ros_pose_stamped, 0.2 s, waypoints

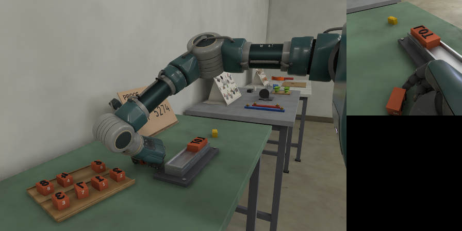R 558 -70 916, 49 -42 -76, -66 -75 -1, 29, tips 15 16 124, 15 77 125, 6 44 74, -10 40 67, -21 39 59. Camera 156 481 1227, 47 -84 -25, -87 -48 -1
pose: {position: {x: 0.5585, y: -0.0704, z: 0.9163}, orientation: {x: 0.879, y: -0.330, z: 0.324, w: 0.117}}
gripper: {position: 0.0293}
thumb: {thumb_x: 0.0150, thumb_y: 0.0162, thumb_z: 0.1244}
index: {index_x: 0.0149, index_y: 0.0774, index_z: 0.1251}
middle: {middle_x: 0.0062, middle_y: 0.0438, middle_z: 0.0740}
ring: {ring_x: -0.0099, ring_y: 0.0401, ring_z: 0.0665}
little: {little_x: -0.0210, little_y: 0.0389, little_z: 0.0595}

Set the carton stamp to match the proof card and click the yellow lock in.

pose: {position: {x: 0.5585, y: -0.0701, z: 0.9162}, orientation: {x: 0.880, y: -0.328, z: 0.325, w: 0.111}}
gripper: {position: 0.0190}
thumb: {thumb_x: 0.0151, thumb_y: 0.0239, thumb_z: 0.1244}
index: {index_x: 0.0150, index_y: 0.0704, index_z: 0.1251}
middle: {middle_x: 0.0062, middle_y: 0.0439, middle_z: 0.0746}
ring: {ring_x: -0.0104, ring_y: 0.0402, ring_z: 0.0661}
little: {little_x: -0.0210, little_y: 0.0388, little_z: 0.0598}
